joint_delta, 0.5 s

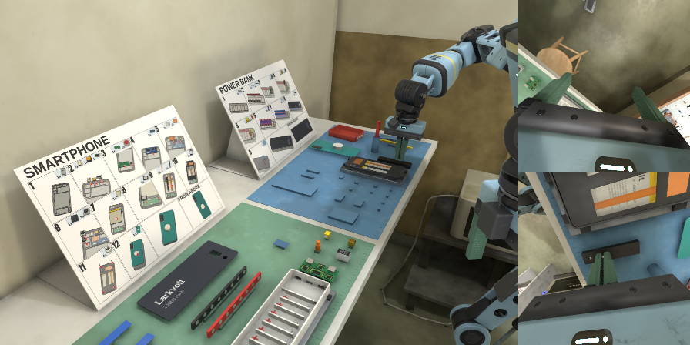R joints 46 89 -53 132 -110 71 -23, 295 -395 853, 0 0 -100, 94 -35 0, 3. L joints 124 93 -90 138 -80 99 -119, 290 389 1041, 0 0 -100, -25 97 0, 110. Torso joints 454. Base. Camera 530 855 1418, 16 -87 -46, -98 -17 0

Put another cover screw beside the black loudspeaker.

R516498519522520533515497 B500500500
